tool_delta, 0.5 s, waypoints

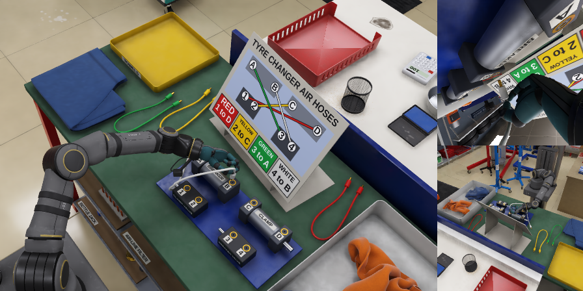R 95 1191 814, 67 -6 -74, 70 36 61, 0, tips 15 29 91, 16 45 93, 5 37 56. Base. Camera 1315, 3 80 61, 100 -4 0

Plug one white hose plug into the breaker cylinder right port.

R505502500506499497501t500505497i501494497m500500500 B500500500
